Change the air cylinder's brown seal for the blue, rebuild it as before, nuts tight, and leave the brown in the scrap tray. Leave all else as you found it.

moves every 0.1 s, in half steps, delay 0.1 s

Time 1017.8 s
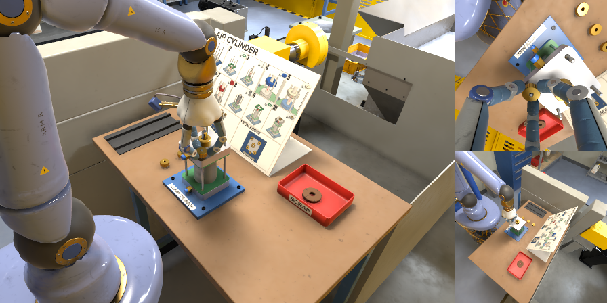C539 R489621393501600500557499582024t500481645i517509645m483514646e443525334

Rt500497500i502501499m498500499
hold
Rm498500500
R500500500500476500500m499500500
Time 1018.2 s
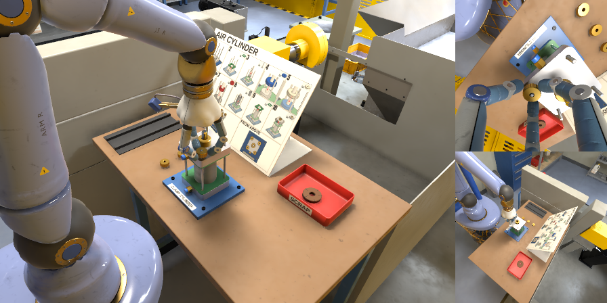C539 R489621393500600500556500583028t500479645i518510644m481514645e443525334

R502500500500438500500t500499500
R502500498500414500500t500497501i502502502m498499501
R500500498500406500500t500497501i503502502
R500500500500408500500t500497501i503502502m498499501
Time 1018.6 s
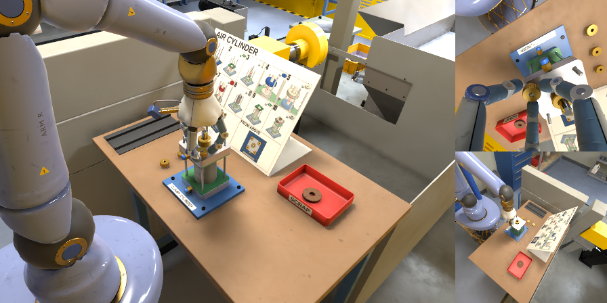C539 R489621392500600500511500599031t500477646i520511645m480514646e443525334

R500498502500410500500
R500498502500436500500m499500500
R500500500500472500500i501501500
hold
